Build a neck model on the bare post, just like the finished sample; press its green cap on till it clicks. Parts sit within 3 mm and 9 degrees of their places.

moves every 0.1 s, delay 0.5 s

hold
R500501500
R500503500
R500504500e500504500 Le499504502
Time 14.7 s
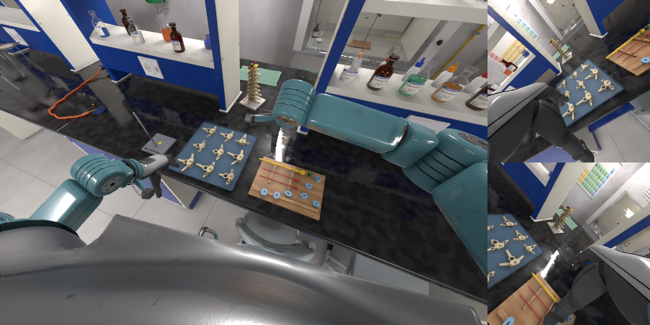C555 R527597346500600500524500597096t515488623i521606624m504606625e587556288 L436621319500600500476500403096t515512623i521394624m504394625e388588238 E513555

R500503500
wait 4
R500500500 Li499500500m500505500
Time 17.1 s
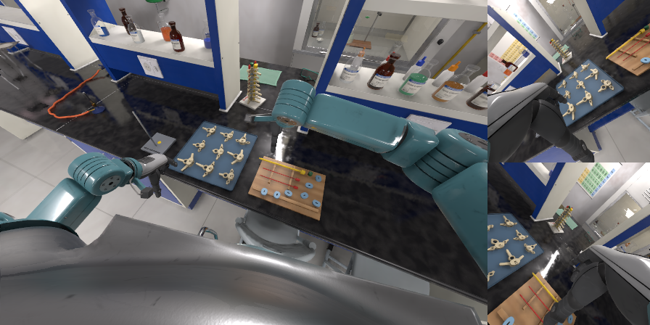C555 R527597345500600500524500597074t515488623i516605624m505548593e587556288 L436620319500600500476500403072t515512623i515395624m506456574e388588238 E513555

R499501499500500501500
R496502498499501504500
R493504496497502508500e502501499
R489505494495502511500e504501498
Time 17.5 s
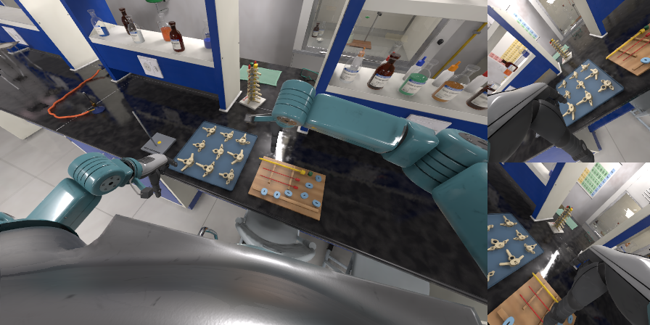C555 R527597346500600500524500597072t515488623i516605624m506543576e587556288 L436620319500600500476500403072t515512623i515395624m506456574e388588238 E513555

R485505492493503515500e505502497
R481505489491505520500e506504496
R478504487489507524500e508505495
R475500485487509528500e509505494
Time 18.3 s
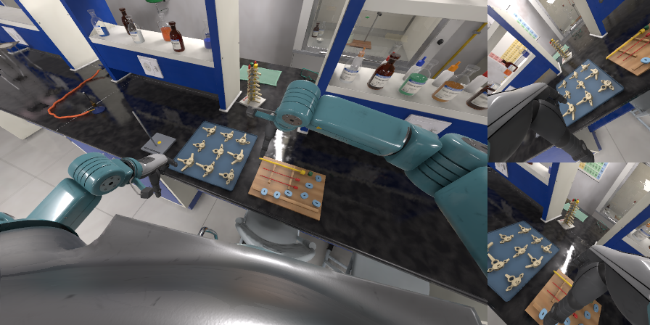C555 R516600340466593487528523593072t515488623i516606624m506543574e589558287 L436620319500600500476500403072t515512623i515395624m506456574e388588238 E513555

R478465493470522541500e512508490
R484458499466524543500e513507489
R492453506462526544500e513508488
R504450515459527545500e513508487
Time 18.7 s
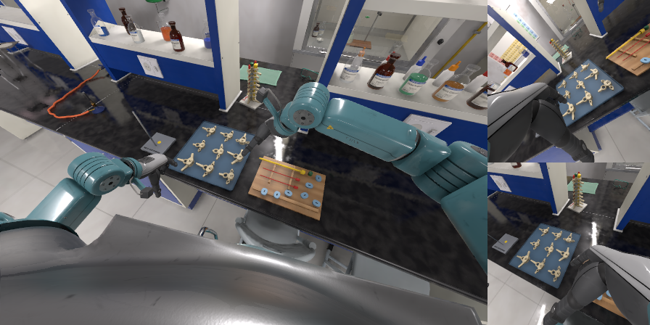C555 R502594332423560478525560576072t515488623i516606624m506543574e593560284 L436620319500600500476500403072t515512623i515395624m506456574e388588238 E513555

R516452524455527546500e514508486
R528456532453526547500e513508486
R539463538451526548500e513508485
R550474542449526549500e513508484
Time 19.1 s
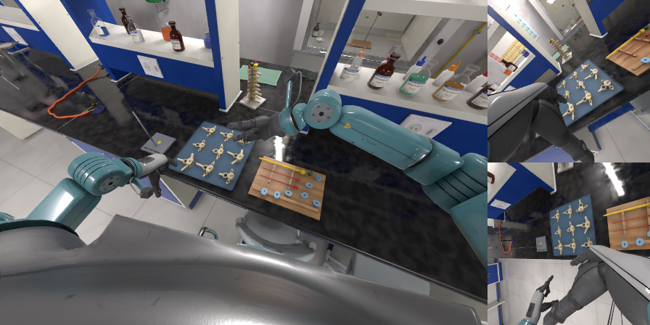C555 R494574332400494498494594532072t515488623i516606624m506543574e599563279 L436620319500600500476500403072t515512623i515395624m506456574e388588238 E513555

R559487542449525550500e513507483
R563500538450524550500
R559509530451521548500
R549515520455516547500
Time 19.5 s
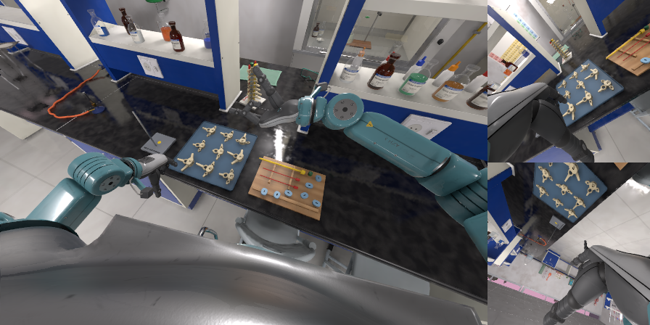C555 R506554348433451556433573485072t515488623i516606624m506543574e604566273 L436620319500600500476500403072t515512623i515395624m506456574e388588238 E513555

R540519512458514545500
R534524507459513543500
R530527502461513541500
R528531497462514539500
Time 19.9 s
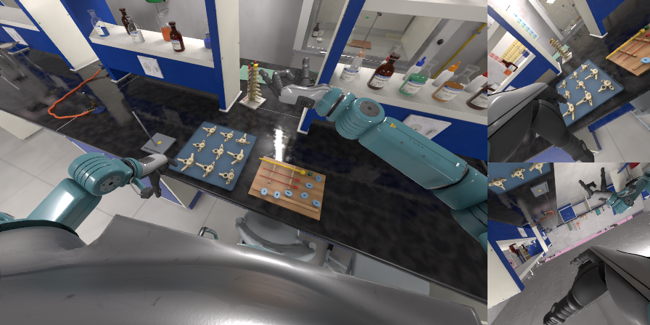C555 R533553365489483598401494488072t515488623i516606624m506543574e610568267 L436620319500600500476500403072t515512623i515395624m506456574e388588238 E513555

R527533492463515537500
R526535487464517535500e509499489
R524535483465517532500
R520532480467516528500
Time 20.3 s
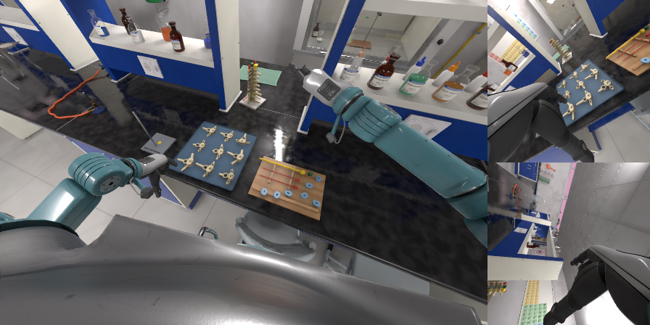C555 R550566368501542591426439529072t515488623i516606624m506543574e613569262 L436620319500600500476500403072t515512623i515395624m506456574e388588238 E513555

R515529478470515524500
R513526477473515521500
R511522478475513518500
R509518479478512515500
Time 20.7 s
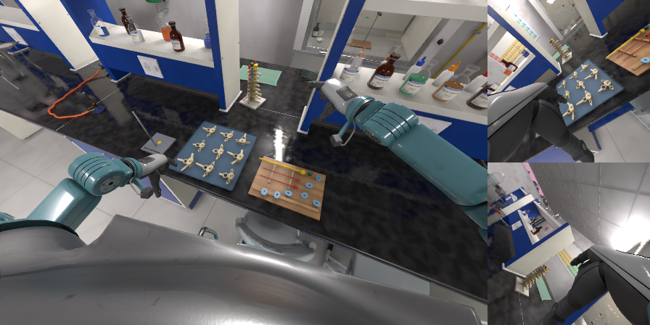C555 R560582362486580558474440576072t515488623i516606624m506543574e616569257 L436620319500600500476500403072t515512623i515395624m506456574e388588238 E513555

R506514481482510512500
R504510484486508509500
R503507488489505506500
R502505492493503504500
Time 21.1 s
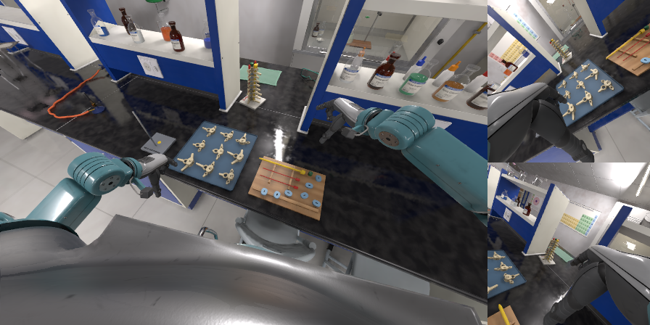C555 R565593351466590528508473596072t515488623i516606624m506543574e619569253 L436620319500600500476500403072t515512623i515395624m506456574e388588238 E513555

R501503496496502502500
R500501499
hold
hold
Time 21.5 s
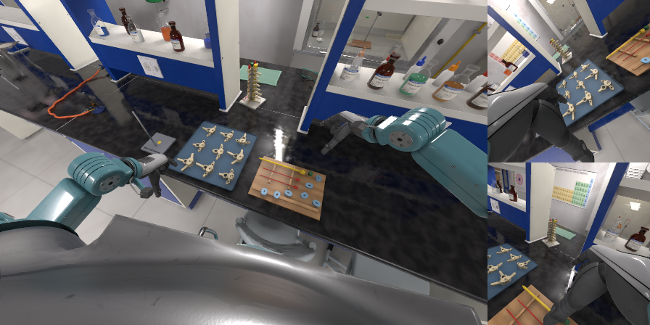C555 R567598343455589513522497597072t515488623i516606624m506543574e620569251 L436620319500600500476500403072t515512623i515395624m506456574e388588238 E513555

hold
hold
hold
hold
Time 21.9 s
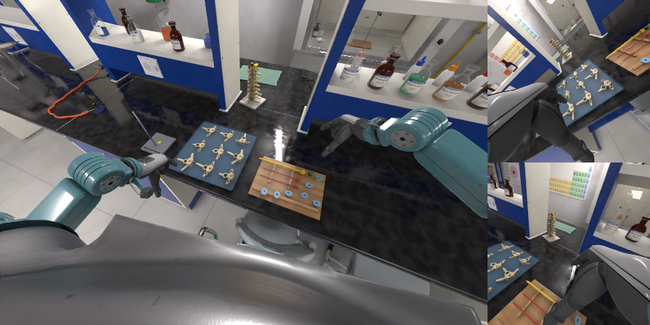C555 R567599342454588511524501597072t515488623i516606624m506543574e620569250 L436620319500600500476500403072t515512623i515395624m506456574e388588238 E513555

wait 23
R509500499500503500500 L506498504498498497500
R520501499500507500500 L515495508495495493500
R536502498500514499500 L528491515491490488500
R550504497500520499500 L540487522487486483500
R561506495500524500500e513490475 L549485528485484480500
R566507495500526500500 L556483531484483479500
R567507495499526499500 L559482533486484483500
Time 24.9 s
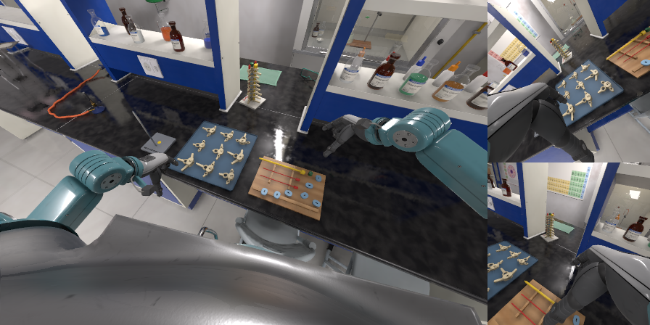C555 R571599342455588513528501596072t515488623i516606624m506543574e622568249 L439619320505600497480498402072t515512623i515395624m506456574e389590242 E513555

R565506496499527499500 L560482533488486487500
R565505497500527499500 L562483530490487492500
R566505497500527499500 L565484526493488495500
R567505497500527500500e501497501 L568487517499488498500e549491533
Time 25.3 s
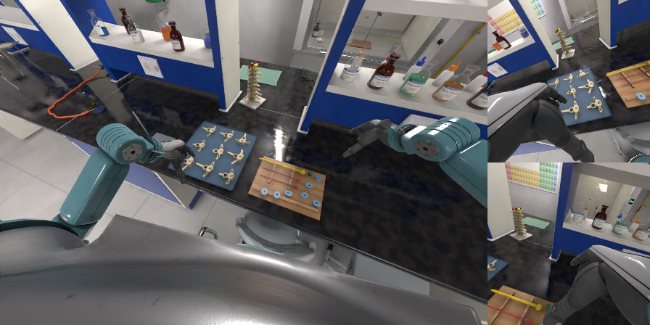C555 R596601340462588527558501581072t515488623i516606624m506543574e626565239 L460613330534592480499479402072t515512623i515395624m506456574e405600266 E513555

R567505497499527500500 L569491508504486501500e534486528
R568504497499527499500 L569497499510484503500e527484525
R567504498500527498500 L569502492515483505500e530483523
R564504498500526499500 L567506487518483506500e543486515
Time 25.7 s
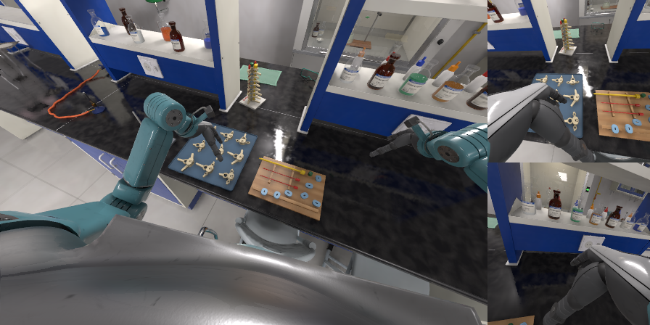C555 R624604339476589539585501552072t515488623i516606624m506543574e628564235 L487605343550583475514463408072t515512623i515395624m506456574e430601287 E513555

R559505498499524499500 L563505485518484505500e554490502
R546504498499520499500 L551504486515488504500e549491496
R531503499500514499500 L537503489511491503500e537487500
R518501501500508499500 L522502494506494502500e522488503
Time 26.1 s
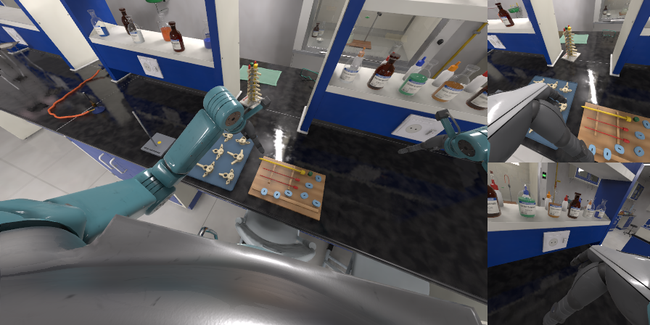C555 R654606338493589545599501515072t515488623i516606624m506543574e627564239 L517604344550587496536475410072t515512623i515395624m506456574e445594298 E513555

R509500502500505499500 L511501497503497501500e512492503
R504499501 L505501498e504496501
hold
hold
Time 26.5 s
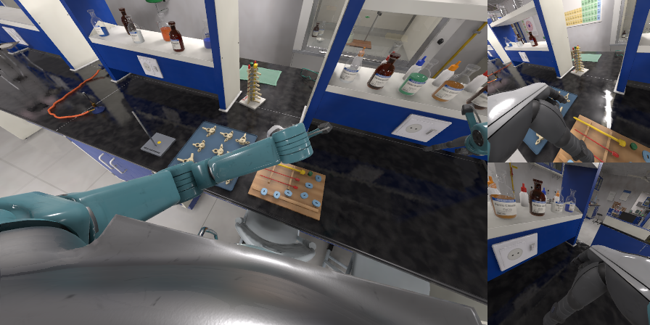C555 R675607336506590544599501486072t515488623i516606624m506543574e623564249 L539606339542587525554498416072t515512623i515395624m506456574e464589299 E513555

hold
hold
R500501500 L500502500
R500504500e498509500 L500506500e498500506
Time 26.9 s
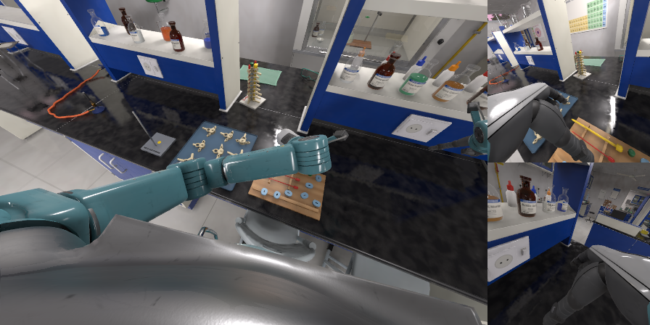C555 R678607336508590544598500481072t515488623i516606624m506543574e622563252 L542606339540587528556501417072t515512623i515395624m506456574e468586300 E513555

R500510500e497518501 L500511500e497502511
R500516500e497524501 L500515501e497506512
R500520500e497527501 L500520501e498510511
R500524500e496529502 L500525500e497513509
R500526500e496528502 L500525500e498514508
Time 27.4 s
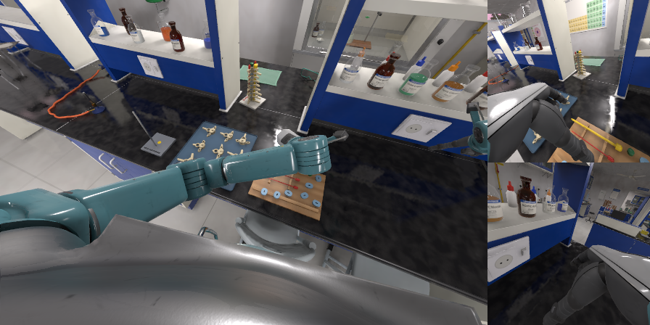C555 R678607336508590544598500481072t515488623i516606624m506543574e622565252 L542607338540587528556501417072t515512623i515395624m506456574e468586300 E513555

R500523500e497526502 L500522500e499514507
R500521500e498525501 L500521500e499514507
R500521500e499524501 L500521500e499515507
R500521500e499525501 L500521500e499516506
